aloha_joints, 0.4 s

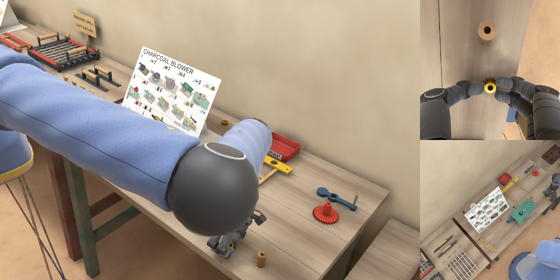R joints 96 78 -121 117 -70 -9 -65, 511 -552 13, -5 -1 -100, -98 -20 6, 19, tips 0 -22 158, 15 20 160, -15 20 160. Torso joints 758. Base. Camera -59 -1086 889, 55 62 -56, 76 -65 4
[1.683, 1.370, -2.109, 2.046, -1.229, -0.154, -1.129, 0.13, 0.000, -0.022, 0.158, 0.015, 0.020, 0.160, -0.015, 0.020, 0.160, 0.758, 0.000, 0.000, 0.000]

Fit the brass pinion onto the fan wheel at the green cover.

[1.677, 1.367, -2.110, 2.042, -1.223, -0.156, -1.132, 0.13, 0.000, -0.022, 0.158, 0.015, 0.020, 0.160, -0.015, 0.019, 0.160, 0.758, 0.000, 0.000, 0.000]
